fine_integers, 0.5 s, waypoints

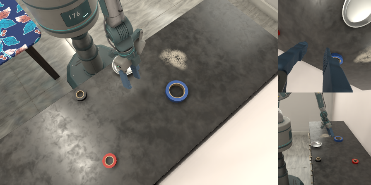R 583 21 159, 33 1 -94, -27 96 -9, 50. Camera 873 -189 904, -28 22 -93, 63 78 -1
58252,2126,15868,-3999,27778,-577,5028

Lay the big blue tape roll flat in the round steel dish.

63463,13334,11868,-4391,26721,283,4332
